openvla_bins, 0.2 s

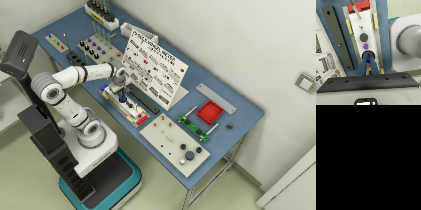R -200 -54 1594, 1 56 83, -79 51 -34, 11. Base. Camera 1356, 0 -56 -83

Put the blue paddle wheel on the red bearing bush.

128 130 131 128 128 128 20 128 128 128
